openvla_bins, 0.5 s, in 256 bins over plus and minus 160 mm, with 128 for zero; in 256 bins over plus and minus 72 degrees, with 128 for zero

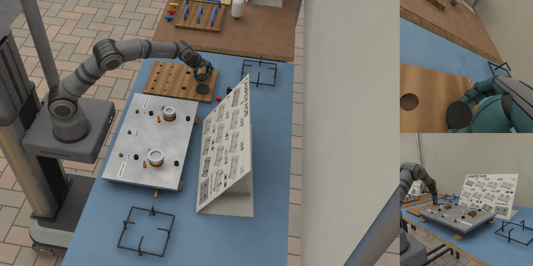R 9 -246 1819, -3 66 75, 82 -42 40, 40, tips 13 13 104, 20 65 105, 5 67 105. Base. Camera 1229, 3 -65 -76

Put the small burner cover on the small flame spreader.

128 122 121 128 128 128 80 128 128 128 128 127 128 128 127 128 128 128 128
